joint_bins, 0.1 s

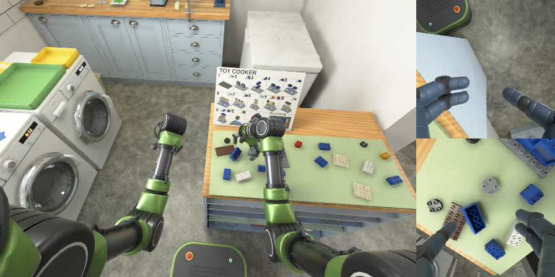R joints -7 10 105 24 -82 143, 557 -115 94, 0 -1 -100, -67 -74 0, 89, tips 0 -53 146, 12 53 147, -12 53 147. L joints -7 9 102 -36 -93 -120, 543 226 75, 0 0 -100, 49 87 0, 44, tips 0 31 129, 12 -30 130, -12 -30 131. Torso joints 711. Base. Camera 105 7 826, 56 5 -83, 9 -100 0

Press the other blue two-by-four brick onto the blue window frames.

128 129 123 133 126 116 181 128 128 128 128 128 128 128 128 128 128 128 128 128 128 128 89 128 128 128 128 128 128 128 128 128 128 128 128 128
